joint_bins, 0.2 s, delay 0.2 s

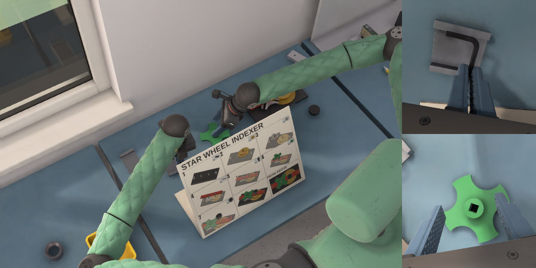R joints 88 40 -107 111 -109 44 25, 749 -24 69, 26 43 -86, 81 -58 -5, 62. L joints 53 41 -62 111 -115 100 54, 705 153 47, 0 -1 -100, -12 -99 1, 5. Torso joints 725. Base. Camera -133 554 1647, 47 -27 -84, -52 -85 -1

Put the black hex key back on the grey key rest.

128 128 128 128 128 128 128 144 128 128 128 128 128 128 128 0 128 128 128 128
